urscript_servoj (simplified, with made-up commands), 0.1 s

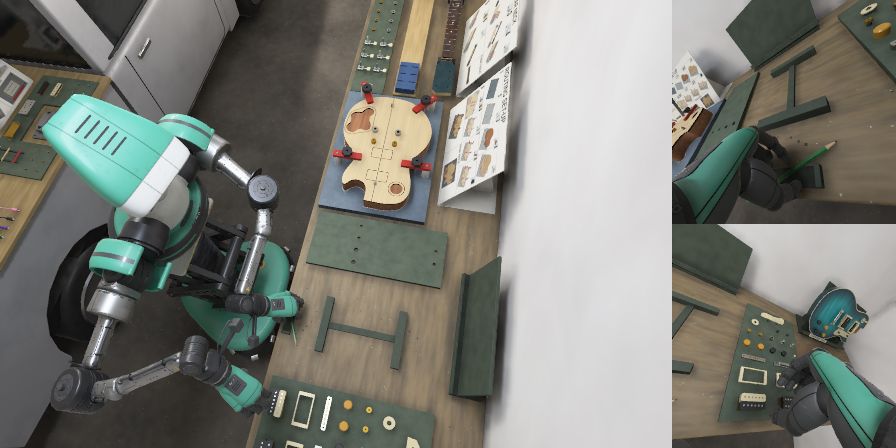R joints 116 92 -87 119 71 -86 51, 453 -416 207, 0 1 -100, 91 -42 -1, 28, tips 15 25 124, 21 68 125, 4 69 125, -12 69 122, -27 71 109. L joints 84 -17 -93 72 44 -103 113, 439 -191 1, 0 0 -100, -90 -43 0, 13, tips 20 -24 125, 21 -64 125, 5 -40 64, -12 -73 121, -28 -89 109. Torso joints 232. Base. Camera 744 -434 1303, -16 40 -90, 97 22 -8
right: servoj([2.0262, 1.5981, -1.5153, 2.0849, 1.2444, -1.4978, 0.8862])
right: rq_move(181)
right: set_thumb([0.015, 0.025, 0.124])
right: set_index([0.021, 0.068, 0.125])
right: set_middle([0.004, 0.069, 0.125])
right: set_ring([-0.012, 0.069, 0.122])
right: set_little([-0.027, 0.071, 0.109])
left: servoj([1.4743, -0.3054, -1.6269, 1.2627, 0.7613, -1.7938, 1.9705])
left: rq_move(221)
left: set_thumb([0.020, -0.024, 0.125])
left: set_index([0.021, -0.064, 0.125])
left: set_middle([0.005, -0.040, 0.064])
left: set_ring([-0.012, -0.073, 0.121])
left: set_little([-0.028, -0.089, 0.109])
set_torso([0.232])
set_base([0.000, 0.000, 0.0000])

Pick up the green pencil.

right: rq_move(180)
right: set_thumb([0.015, 0.025, 0.125])
right: set_ring([-0.012, 0.070, 0.122])
right: set_little([-0.028, 0.072, 0.109])
left: rq_move(232)
left: set_thumb([0.022, -0.030, 0.125])
left: set_index([0.022, -0.060, 0.125])
left: set_middle([0.005, -0.040, 0.063])
left: set_ring([-0.012, -0.072, 0.120])
left: set_little([-0.028, -0.091, 0.109])
set_base([0.000, 0.000, 0.0004])
